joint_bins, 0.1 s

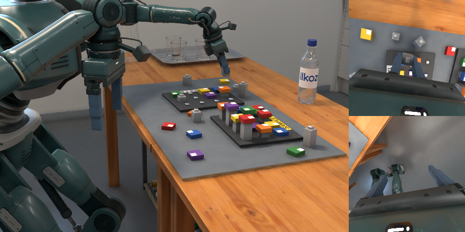R joints 81 71 -54 119 -78 115 -130, 355 -324 974, 0 0 -100, 0 -100 0, 110. L joints 85 78 -85 88 -104 71 36, 503 533 853, 34 16 -93, 41 -91 -1, 25. Torso joints 280. Base. Camera 678 -1183 1308, -20 92 -35, 98 21 0

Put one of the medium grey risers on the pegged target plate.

128 128 128 128 128 128 128 255 129 126 126 143 122 133 152 40 128 128 128 128
